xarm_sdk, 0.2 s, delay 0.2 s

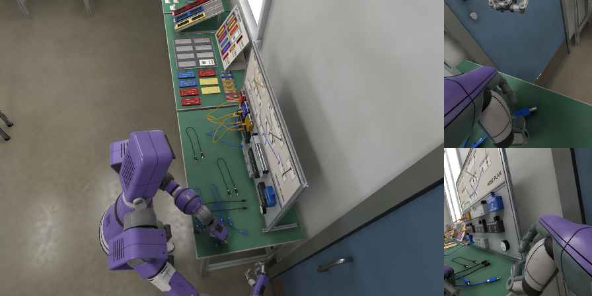R 475 -264 120, -10 86 -50, 80 37 47, 12, tips 18 28 106, 18 66 108, 6 43 74, -10 40 66. L 348 -97 13, -4 -12 -99, -84 54 -3, 12, tips 17 -28 107, 18 -66 108, 7 -44 74, -10 -41 66. Base. Camera 167 -446 1576, 17 50 -85, 98 -19 8
right.set_servo_cartesian([474.8, -264.4, 119.7, 136.9, -46.7, 148.9])
right.set_gripper_position(105)
right.move_thumb(17.6, 28.0, 106.1)
right.move_index(17.7, 66.2, 107.8)
right.move_middle(6.5, 43.3, 73.8)
right.move_ring(-10.0, 39.9, 66.1)
left.set_servo_cartesian([347.6, -96.9, 12.9, -178.5, -7.0, -122.9])
left.set_gripper_position(107)
left.move_thumb(17.4, -27.9, 106.6)
left.move_index(17.6, -66.0, 107.7)
left.move_middle(6.6, -44.0, 74.1)
left.move_ring(-9.8, -40.6, 66.0)
base.move(0.0, 0.0, 0.0)

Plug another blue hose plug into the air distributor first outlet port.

right.set_servo_cartesian([475.0, -264.4, 119.6, 136.9, -46.7, 148.9])
right.set_gripper_position(106)
right.move_thumb(17.6, 27.9, 106.1)
right.move_middle(6.5, 43.2, 73.2)
right.move_ring(-10.0, 39.8, 65.5)
left.set_servo_cartesian([348.8, -94.7, 1.3, -178.4, -5.1, -122.6])
left.set_gripper_position(108)
left.move_thumb(17.4, -28.6, 106.7)
left.move_index(17.6, -66.1, 107.7)
left.move_middle(6.6, -44.1, 73.5)
left.move_ring(-9.8, -40.6, 65.8)
base.move(0.0, 0.1, 0.0)
